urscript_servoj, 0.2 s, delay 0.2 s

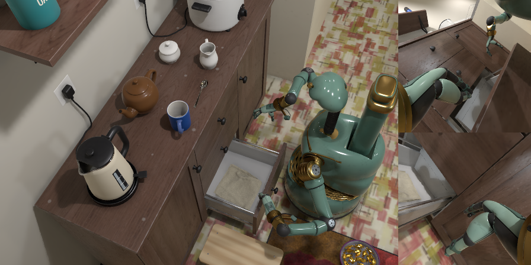R joints 84 48 106 138 54 87 -108, 373 -90 336, 13 4 -99, 96 25 13, 80, tips 13 -7 104, 18 85 105, 3 86 105. L joints 128 146 78 114 -43 -80 -66, 226 331 352, 51 -41 -76, -57 50 -65, 0, tips 12 -38 103, 18 -41 105, 5 -40 104. Torso joints 28. Camera 16 1059 2068, 30 -46 -84, -90 -42 -10
servoj([1.4692, 0.8414, 1.8567, 2.4153, 0.9358, 1.5259, -1.8788]) # right
rq_move(3) # right
set_thumb([0.013, -0.007, 0.104]) # right
set_index([0.018, 0.085, 0.105]) # right
set_middle([0.003, 0.086, 0.105]) # right
servoj([2.2384, 2.5428, 1.3660, 1.9866, -0.7460, -1.3908, -1.1520]) # left
rq_move(255) # left
set_thumb([0.012, -0.038, 0.103]) # left
set_index([0.018, -0.041, 0.105]) # left
set_middle([0.005, -0.040, 0.104]) # left
set_torso([0.028])

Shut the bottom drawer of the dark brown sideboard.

servoj([1.4764, 0.8402, 1.8567, 2.4128, 0.9429, 1.5270, -1.8793]) # right
rq_move(4) # right
set_middle([0.003, 0.085, 0.105]) # right
servoj([1.5447, 2.5671, 1.3070, 2.0067, -0.1664, -1.1656, -1.7928]) # left
set_thumb([0.016, -0.060, 0.091]) # left
set_index([0.015, -0.024, 0.096]) # left
set_middle([0.004, -0.033, 0.100]) # left
set_torso([0.027])
